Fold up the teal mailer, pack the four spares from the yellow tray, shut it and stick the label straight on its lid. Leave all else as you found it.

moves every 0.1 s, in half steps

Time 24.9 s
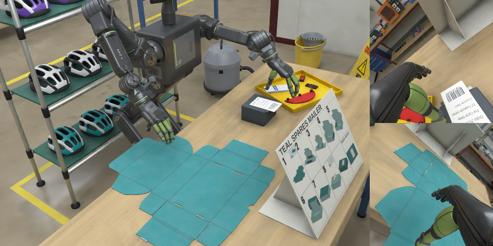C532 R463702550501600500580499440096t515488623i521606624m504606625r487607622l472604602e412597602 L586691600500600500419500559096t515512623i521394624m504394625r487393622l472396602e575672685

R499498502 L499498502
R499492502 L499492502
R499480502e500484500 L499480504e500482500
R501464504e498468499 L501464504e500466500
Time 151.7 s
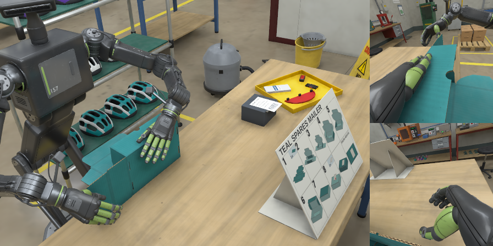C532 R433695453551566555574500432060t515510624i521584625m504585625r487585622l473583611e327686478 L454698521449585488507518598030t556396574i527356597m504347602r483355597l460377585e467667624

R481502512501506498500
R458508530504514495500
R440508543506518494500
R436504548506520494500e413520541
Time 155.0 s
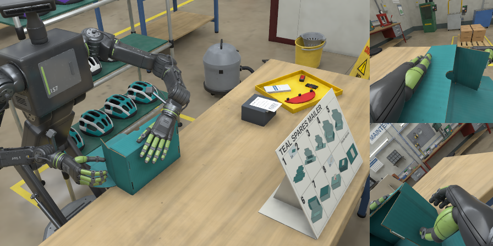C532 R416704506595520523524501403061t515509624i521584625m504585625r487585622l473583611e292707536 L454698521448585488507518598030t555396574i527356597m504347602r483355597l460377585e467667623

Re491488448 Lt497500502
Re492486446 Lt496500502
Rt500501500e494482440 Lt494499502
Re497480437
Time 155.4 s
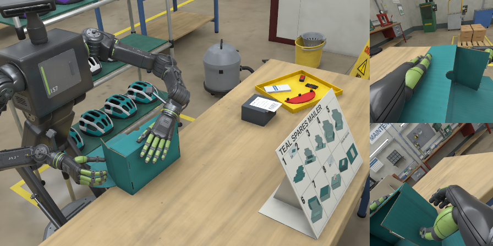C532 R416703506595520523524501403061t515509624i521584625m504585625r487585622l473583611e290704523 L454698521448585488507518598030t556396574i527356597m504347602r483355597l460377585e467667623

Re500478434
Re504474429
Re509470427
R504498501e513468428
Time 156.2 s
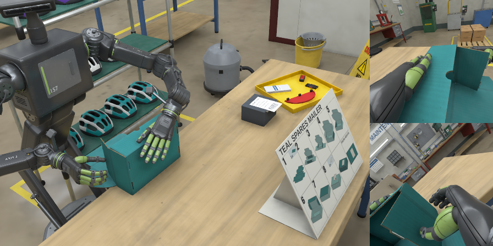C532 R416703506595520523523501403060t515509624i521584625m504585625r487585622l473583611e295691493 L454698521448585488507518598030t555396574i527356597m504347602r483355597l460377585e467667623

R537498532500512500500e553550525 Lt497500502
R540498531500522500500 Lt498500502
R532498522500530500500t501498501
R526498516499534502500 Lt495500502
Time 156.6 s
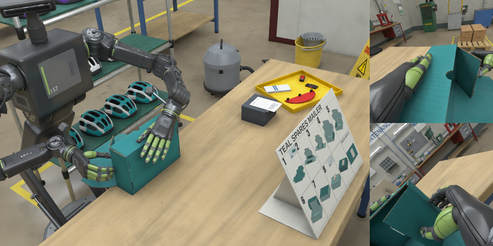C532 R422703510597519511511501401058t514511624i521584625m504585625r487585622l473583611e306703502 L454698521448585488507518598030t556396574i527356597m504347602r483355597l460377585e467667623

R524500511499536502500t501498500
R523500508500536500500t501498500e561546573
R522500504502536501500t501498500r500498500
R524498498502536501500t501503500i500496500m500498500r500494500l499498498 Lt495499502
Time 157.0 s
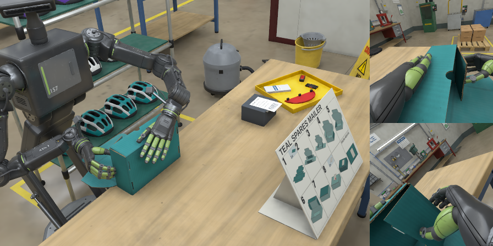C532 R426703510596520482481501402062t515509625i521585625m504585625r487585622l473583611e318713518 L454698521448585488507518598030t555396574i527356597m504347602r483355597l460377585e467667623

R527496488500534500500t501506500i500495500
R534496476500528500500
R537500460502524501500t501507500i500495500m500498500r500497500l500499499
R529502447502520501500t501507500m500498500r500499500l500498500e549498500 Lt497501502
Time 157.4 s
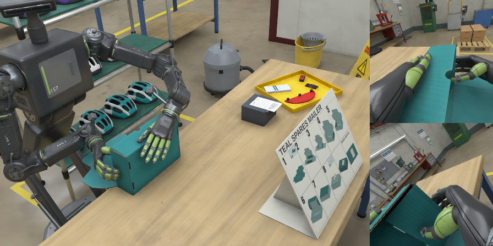C532 R433703505590519461460501408056t514511625i521581625m504583625r487579622l472581609e331716527 L455698521448585488507518598029t554396574i526356597m504347602r483355597l460377585e467667623

R516502444499516502500i500497500m500497500r500499500l500497500e532496488
R505500462499510502500t501497500i500505500m500502500r500507500l500507500e516498491 Lt496500502
R501500485t501495499 Lt499501502i501500499
Lt499501502
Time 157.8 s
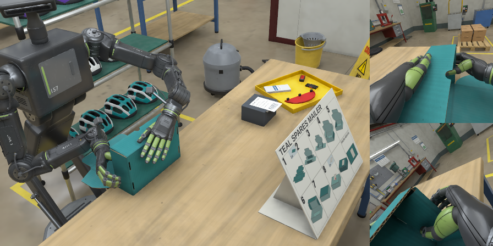C532 R435703497587520455453501411059t515509624i521583625m504583625r487583622l472585609e335715525 L455698521448585488506518598030t555396574i527356597m504347602r483355597l460377585e467667623

Rt501498500 Lt498501502
Rt501501500 Lt499501502i499500500
Lt500501502i499500501
Rt501504500
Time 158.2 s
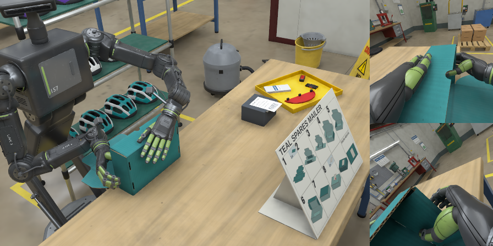C532 R435703497587520454453501412064t515505624i521584625m504584625r487585622l472587609e335715525 L455698521448585488506518598030t555396574i527356596m504347602r483355597l460377585e467667623

R501502498500506500500t500502500i500490500m500491500r500491500l500489500
R505506498500518500500t500509500i500496500m500498500r500493500l500493500 Lt499501503
R511510500500528500500t501523498i500490499m500496499
R513512498500534500500t502538494i500487498m500495498l500501500 Lt498501503
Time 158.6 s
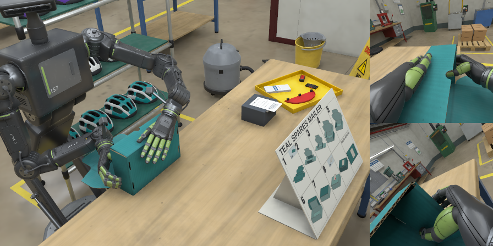C532 R436705496581520445443501418053t516511624i521578625m504580625r487578622l472580609e341716530 L455698521448585488506518598030t556396574i526356597m504347602r483355597l460377585e467667623

R510510497500528500500t502540490i500483497m500492498 Lt495500503
R503506497500516500500t501531491i500488498 Li501501500
Rt501531489i500486497m500488499r500490500l500490500 Lt495500503
Rt500522492i500489497r500489500l500488500 Li501500499
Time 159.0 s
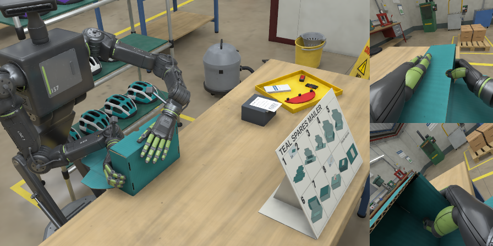C532 R438706497573520435433501425025t518530622i521566623m504572623r487578622l472580609e348715535 L455698521448585488507518598029t555396574i527357597m504347602r483355597l460377585e467667623

Rt499514496i500493499m500495500r500490500 Li500499499
Rt499505499i500499500m500502501
Rt500514495i499494498m500500501 Lt496501503
Rt501527489i499488496m500496499
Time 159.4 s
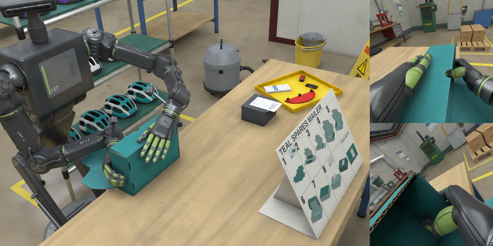C532 R437706497573520434433501426020t518530622i521564624m504567624r487567622l472569609e348715535 L454698521448585488507518598029t554396574i527356596m504347602r483355597l460377585e467667623

Rt502529488i499487496m500494498 Lt496501503
Rt502532487i500483495m500491498r500496500l500496500 Lt498501503
R496500494i500482494m500491497r500495500l500495500
R499500497t501521490i500481493m500490497r500493500l500494500 Lt498501503
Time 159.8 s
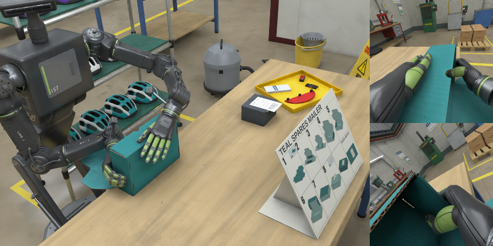C532 R437706496573520434433501426004t518542620i521560623m504561623r487564622l472566609e348715534 L455698521448585488506518598030t555396574i527356596m504347602r483355597l460377585e467667623

Rt501522490i499481493m500490497r500494500l500495500
Ri498480492r501493498l500496500 Lt497501503
Rt502524488m501490497l500496500
R503500499t502527487i499480492r501494498l501498500
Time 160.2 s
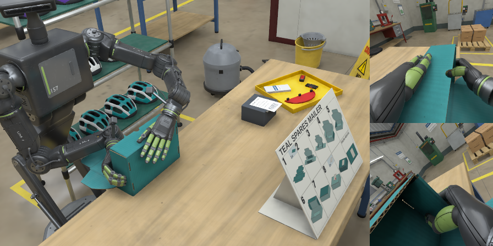C532 R437706496572520434432501426004t517540621i518558623m504559624r488560622l472561609e348715534 L455698521448585488506518598030t555396574i527356596m504347602r483355597l460377585e467667623

hold
Rt503527486r500496498l501497499
hold
L496512505
L497508503t498501502
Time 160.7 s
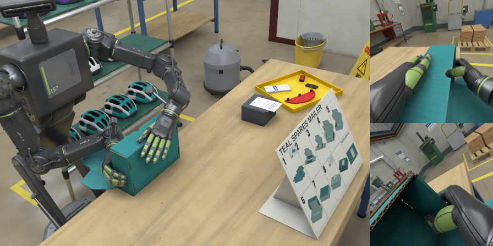C532 R437706496572520434432501426003t518540622i523558624m505559624r488560621l472560609e348715534 L455698521448585488506518598030t555396574i527356596m504347602r483355597l460377585e467667623

L499490502
L505464498
L508440496t500501502
Ri496480490m500491496r500497499l501499500 L504432499t501499499
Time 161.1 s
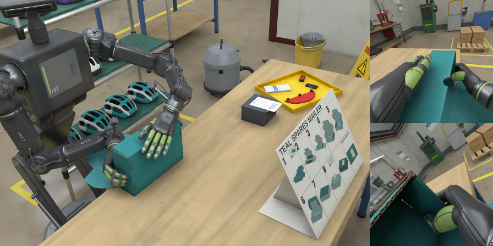C532 R438706496573520434433500426003t519540622i523558624m505558624r488559621l473559609e348715534 L456691520447584488506518598031t553397576i527356596m504347602r483355597l460377585e468665622

R503498491502490501500 L504434501t502499498
R518498474500474500500 L504438499e510464495
R524498462501464498500 L516444521503494497500e512462519
R525498458501462498500t498531484i490481490m500494497l499499500 L538456556508484490500t501500500
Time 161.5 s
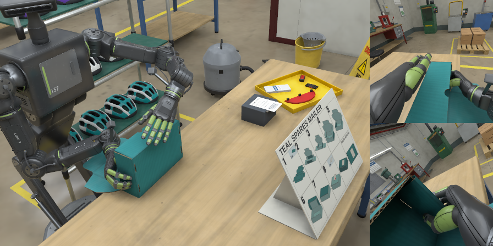C532 R442706491582520447445501416003t521538622i530555624m505557623r487558621l474559609e344715527 L459678522448584488505517598030t555396574i527356596m504347602r483355597l460377585e470657624

R528496463498462499500e470488430 L550460579509480486500
R530494468497462501500e474484429 L553462591509478486500
R531498473499462502500t502529485i499481491l500499500e478480435 L551464590510478484500
R534500476502462501500 L548466587510478484500
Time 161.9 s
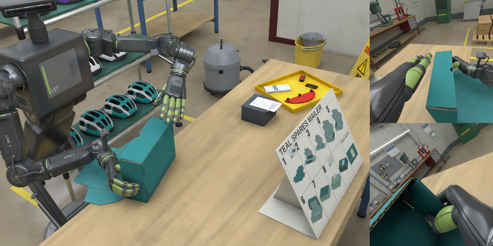C532 R449705485594520472471500404004t516539622i518557624m504558624r487558621l473558609e339711513 L471670541460590486490510599030t556396575i527356596m504347602r483355597l460377585e471650642

R536500477502462501500 L548474587509480486500
R536500477500462500500 L551492590510482489500
R535500479500462500500 L548502593510484491500
R535500480502462501500e498472453 L543504594508486490500
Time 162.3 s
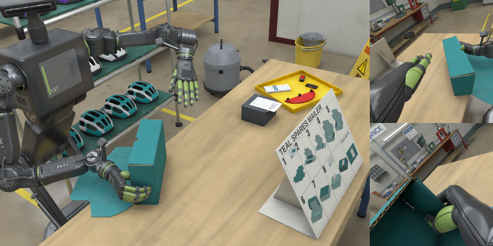C532 R458705481598520500500500400004t516539622i518557624m504558624r487558621l473558609e337706501 L482668561470595487476505597030t556396575i527356596m504347602r483355597l460377585e467646659

R535500485501462503500t504529485r501499500l500498500e505472457 L541504595506486489500
R535500491501462503500e511464451 L542504596508484490500
R534500493499462502500e517454445 L546504593508484490500
R534500493499464502500m500492496l499500500e524446443 L548506587508486490500
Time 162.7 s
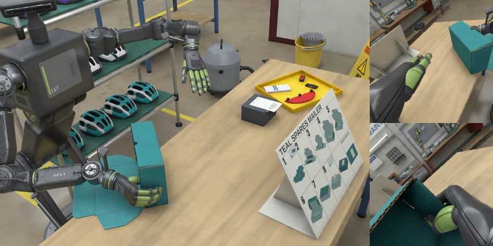C532 R466705480594521528529500404004t516539622i518557624m504558624r488558621l472557609e339698490 L493669583479597489465503593030t556396575i527356596m504347602r483355597l460377585e459643674

R537498496499464504500e533440444 L548508587508484490500
R537496503498464506500 L550510588508484490500
R535496510495464507500 L548508591508484488500
R532498518492464510500 L548504593508484488500
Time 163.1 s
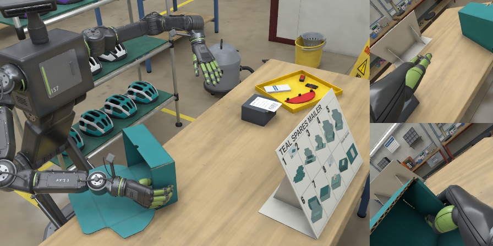C532 R474705481584524550551500414003t516539622i517557624m504558624r488558621l471557610e347684479 L503672600486599492455501589030t556396575i527356596m504347602r483355597l460377585e452640684

R531496520492464512500t505529485l501500500 L544502592508484490500
R533496520492466512500 L541502589508486490500
R524496515495474509500 L541502587508486490500
R509498505 L544502586506484489500
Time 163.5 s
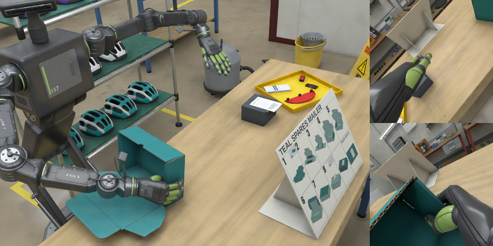C532 R481705486565533569573500431003t516539622i517557624m504558624r488558621l472558610e360668474 L515673623496600497444500583030t556396575i527356596m504347602r483355597l460377585e445638690

L531498562505488491500
L510496527
hold
Ri502480491r499499500
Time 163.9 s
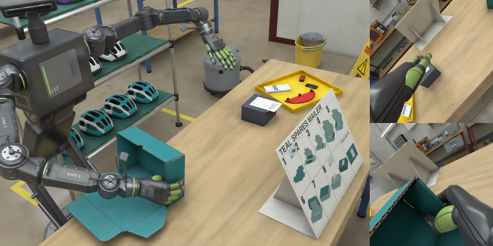C532 R481705486564533569573500432003t516539622i517557624m504558624r488558621l472558610e360668474 L519673632500600499439500580030t556396575i527356596m504347602r483355597l460377585e443637692

hold
R499498502
hold
L494496498
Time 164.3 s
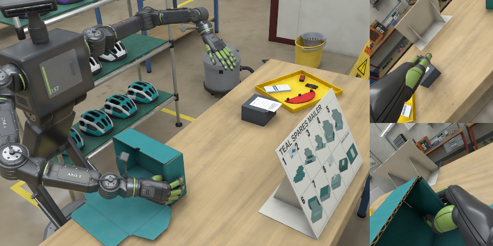C532 R481705486564533569573500432003t521538622i528556624m504557624r487559622l473558610e361667474 L519673632500600499439500580030t556396575i527356596m504347602r483355597l460377585e443637692

Rt500530484i492482491m500493497r500498500l501499499
hold
L496496499
Ri493480490r501497499l501498499
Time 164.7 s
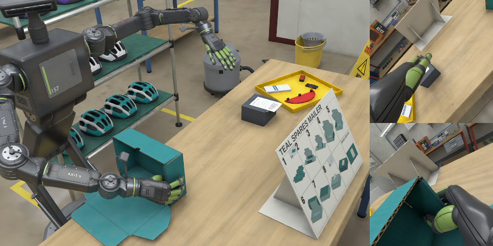C532 R481705486564533569573500432004t520538622i527556624m504557624r487558622l473558609e361667474 L519673631500600499439500580030t556396575i527356596m504347602r483355597l460377585e443637692

L491494490503502499500
L469484455508514494500
Rt502529485l501500500 L447474422513524492500
L436474412516528491500
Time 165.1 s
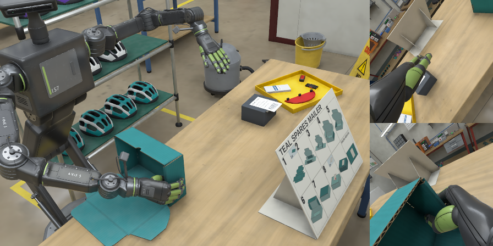C532 R481705486564533569573500432004t517539622i520557624m503558624r488558622l474558609e361668474 L512669620504600506450497586030t556396575i527356596m504347602r483355597l460377585e446638690

Ri500480490l499501500 L436476412516530491500e537506467
L440476413516530491500e543504458
L442474412516530491500e549504445
L441476409518530491500e555506435
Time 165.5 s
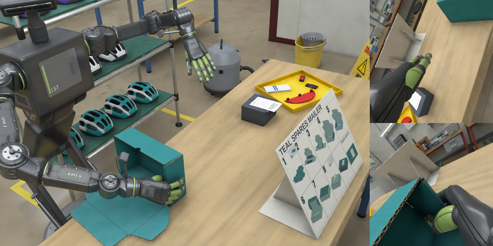C532 R481705486564533569573500432004t518539622i523556624m504557624r488558622l473558609e361667475 L499665601514598517470488595030t556396575i527356596m504347602r483355597l460377585e454639681

L440474407518530491500e557500423
L438472410516530491500
Ri497479489m501493497 L437474414516530491500
L435480415516528491500
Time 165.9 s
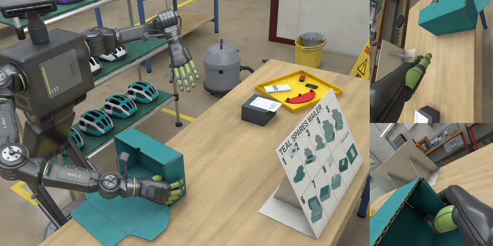C532 R481705486564533569573500432004t517539622i521557624m504558624r488558622l473558609e360668474 L487659581526593525491476597030t556396575i527356596m504347602r483355597l460377585e466638663

L430488416513526492500
Rt504529485i500480490 L430498416513524492500
L429510418513522494500
L426518421511520493500
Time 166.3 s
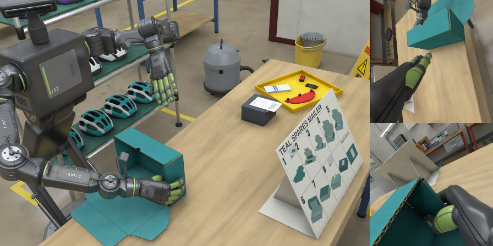C532 R481705486564533569573500432004t518538622i524556624m504557624r488558622l473558609e360668474 L472660562536589529506466594030t556396575i527356596m504347602r483355597l460377585e472636641

Ri496479489 L423520424511520493500
L426518423511520493500e499492400
L430516422510522495500e491488399
L431512425510522495500
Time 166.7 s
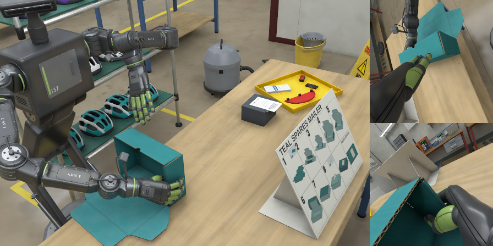C532 R481705486564533569573500432004t518538622i522556624m504557624r488558622l473558609e360667474 L457664545545584530519458588030t556396575i527356596m504347602r483355597l460377585e472634619

L429512424511520493500
L426516421511520493500
L433518425508520494500e461482408
L460510458503512497500
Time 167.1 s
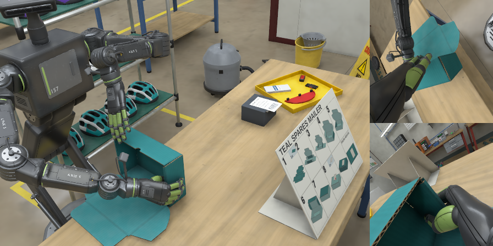C532 R481705486564533569573500432004t518538622i522557624m504557624r488558622l473558609e360668474 L444668529552580531529450582030t556396575i527356596m504347602r483355597l460377585e465631596

L488500492
hold
L502498505
L499504502500500500500
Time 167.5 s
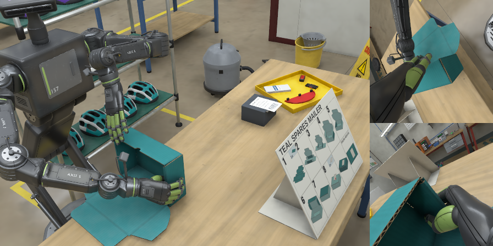C532 R481705486564533569573500432004t518538622i522556624m504557624r488558622l473559609e360668474 L442668528553580530530450581030t556396575i527356596m504347602r483355597l460377585e464630595

L497524501500502500500
L499542502
L502544505500502500500
L505536510500504500500
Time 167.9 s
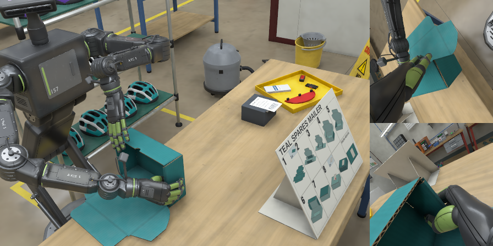C532 R481705486564533569573500432004t518538622i522557624m504557624r488558622l473558609e360668474 L442677528553579529531450581030t556396575i527356596m504347602r483355597l460377585e465635595

L507520515
R502496507497498501500 L513502517499498502500
R510494514491490507500 L514490515503492503500
R521494520485484512500 L512484513504488506500
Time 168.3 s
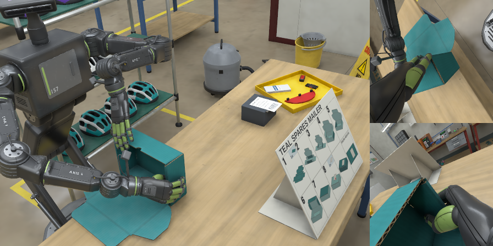C532 R482705487561536570576500434004t518539622i522557624m504557624r488558622l473558609e363665474 L445678530552580531530449581030t556396575i527356596m504347602r483355597l460377585e466636598

R526492522483482513500 L514480509504486508500
R523494525482482515500 L513482511506486508500
R520492528480482514500 L510486514506486506500
R517492529481482512500 L505488515506486508500
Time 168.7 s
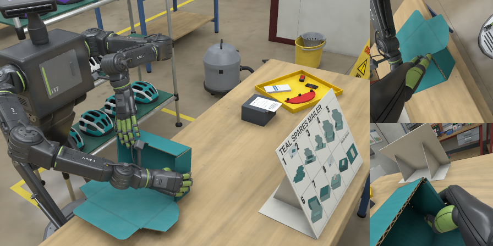C532 R487705493545553572585500447004t518539622i522557624m504557624r488558622l473558609e374653477 L447674533542581540524447582030t556396575i527356596m504347602r483355597l460377585e466635599

R515492531481482510500 L505488517506486508500
R513494530480482510500 L505490517504486508500
R513494530479482512500 L505490515503486510500
R513494530481482510500 L505492517505488510500
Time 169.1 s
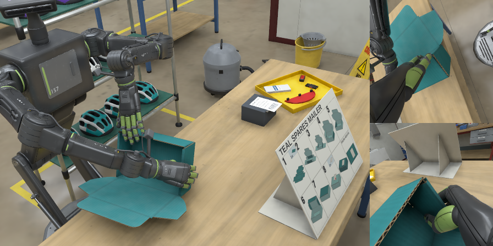C532 R490704498533565569591500458003t518539622i522557624m504557624r488557622l473558609e382645482 L448673536533583546520447582030t556396575i527356596m504347602r483355597l460377585e467635601

R509496529480484508500 L503496516506488508500
R505498527481484506500 L499500515504488508500
R505500527481484506500i498478488m500494497 L497502516501488509500
R505502527481484506500 L497502516503488510500
